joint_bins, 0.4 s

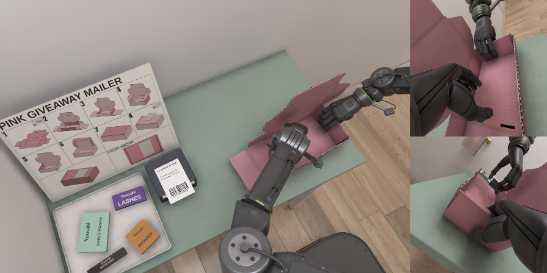R joints 82 27 -127 66 -4 41 70, 536 -76 806, -1 26 -97, -2 97 26, 10, tips 14 37 104, 18 58 105, 3 62 105, -10 60 102, -23 69 92. L joints 73 46 -93 102 73 -41 8, 514 98 874, -4 -2 -100, -62 79 1, 45, tips 13 -11 104, 18 -68 105, 3 -69 105, -10 -69 102, -24 -71 91. Torso joints 733. Base. Camera 296 489 1738, 38 -17 -91, -43 -90 0

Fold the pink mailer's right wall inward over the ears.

128 128 128 128 128 128 128 0 128 128 128 128 128 128 128 128 128 128 128 128 128 128 128 115 116 118 107 119 147 126 145 128 128 128 128 128 128 128 128 128 128 128 128 128 128 128 128 128 128 128
